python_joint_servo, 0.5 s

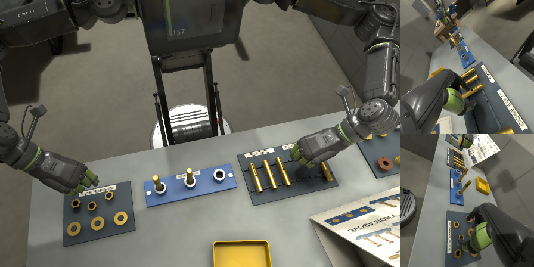R joints 48 83 -51 100 113 -63 -52, 416 -376 123, 0 0 -100, 50 87 0, 34, tips 15 13 124, 15 80 126, 6 43 74, -10 40 66, -21 39 60. L joints 79 57 -85 89 117 -67 -65, 473 230 100, 0 0 -100, -2 100 0, 14, tips 15 -26 125, 15 -67 125, 6 -43 74, -10 -40 66, -22 -39 59. Torso joints 439. Base. Camera 693 -129 786, -46 12 -88, 23 97 1
right.servo_j([0.835, 1.451, -0.888, 1.747, 1.978, -1.096, -0.907])
right.gripper.move(0.034)
right.move_thumb(0.015, 0.013, 0.124)
right.move_index(0.015, 0.080, 0.126)
right.move_middle(0.006, 0.043, 0.074)
right.move_ring(-0.010, 0.040, 0.066)
right.move_little(-0.021, 0.039, 0.060)
left.servo_j([1.372, 0.992, -1.484, 1.553, 2.042, -1.163, -1.132])
left.gripper.move(0.014)
left.move_thumb(0.015, -0.026, 0.125)
left.move_index(0.015, -0.067, 0.125)
left.move_middle(0.006, -0.043, 0.074)
left.move_ring(-0.010, -0.040, 0.066)
left.move_little(-0.022, -0.039, 0.059)
torso.move(0.439)
base.move(0.000, 0.000, 0.000)

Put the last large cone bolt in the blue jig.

right.servo_j([0.897, 1.458, -0.953, 1.750, 1.989, -1.092, -0.909])
right.move_index(0.015, 0.081, 0.125)
left.servo_j([1.405, 0.794, -1.559, 0.895, 2.221, -1.648, -1.386])
left.gripper.move(0.015)
left.move_thumb(0.015, -0.025, 0.125)
left.move_index(0.015, -0.068, 0.125)
left.move_ring(-0.010, -0.040, 0.065)
torso.move(0.437)
